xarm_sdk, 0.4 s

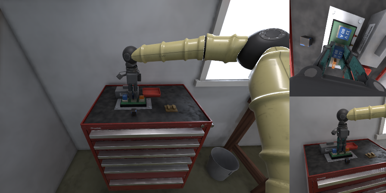R 715 78 75, 2 1 -100, 100 3 2, 27. Camera 137 0 417, 85 1 -53, 1 -100 0
arm.set_servo_cartesian([714.9, 77.6, 74.6, 179.1, -0.5, 91.9])
arm.set_gripper_position(205)

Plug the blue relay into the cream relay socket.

arm.set_servo_cartesian([715.5, 77.4, 66.5, 180.0, -0.1, 91.9])
arm.set_gripper_position(3)
